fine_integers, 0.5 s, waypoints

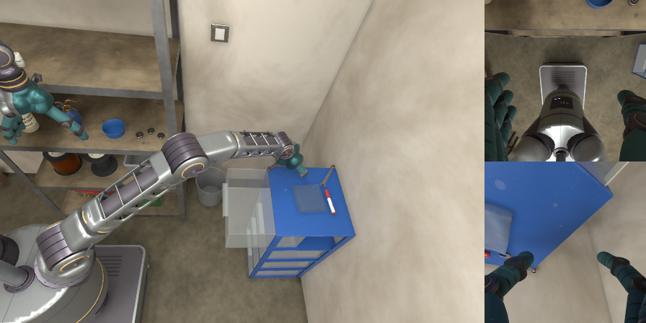R 526 -1075 949, 34 -44 -83, 83 56 4, 126, tips 0 -77 232, 37 164 206, 0 77 235, -37 164 206. L 452 -25 1184, 0 0 -100, 0 -100 0, 202, tips 0 120 232, 37 -117 234, 0 -117 234, -37 -117 234. Camera -265 -627 2049, 57 -13 -81, -5 -99 13
52603,-107521,94883,12222,22767,-3244,12588,0,-7746,23200,3685,16416,20639,0,7671,23495,-3685,16415,20641,45222,-2466,118404,-31412,13,3,20170,0,11956,23179,3685,-11689,23448,0,-11689,23448,-3685,-11689,23448

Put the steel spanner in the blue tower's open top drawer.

52841,-114935,96063,11419,23113,-2750,18953,0,-11168,23231,3685,16397,20668,0,11093,23420,-3685,16396,20668,45190,-2437,118416,-31402,11,13,20170,0,11956,23179,3685,-11690,23448,0,-11690,23448,-3685,-11689,23448
